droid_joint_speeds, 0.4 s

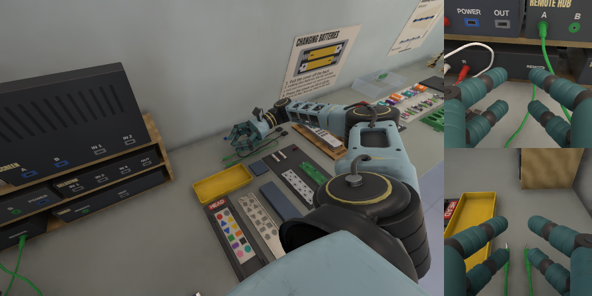R joints 52 78 -77 65 163 -82 -24, 447 -397 890, 21 91 -37, 97 -23 0, 18, tips 18 -17 131, 19 17 131, -19 17 131, -19 -17 131. L joints 42 93 -82 138 -32 -45 -159, 471 297 918, 95 -8 -31, -9 -100 0, 19, tips 19 18 131, 19 -18 131, -19 -18 131, -19 18 131. Torso joints 656. Base. Head -40 46. Camera 114 -52 1357, 53 -45 -72, -64 -77 0

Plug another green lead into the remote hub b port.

[-0.22, -0.40, 0.34, -0.51, -0.23, -0.22, -0.09, 0.84, 0.000, 0.000, 0.000, 0.000, 0.000, 0.000, 0.000, 0.000, 0.000, 0.000, 0.000, 0.000, -0.01, 0.00, -0.01, 0.00, -0.02, 0.00, 0.01, 0.83, 0.000, 0.000, 0.000, 0.000, 0.000, 0.000, 0.000, 0.000, 0.000, 0.000, 0.000, 0.000, 0.003, 0.000, 0.000, 0.000, 0.00, 0.00]
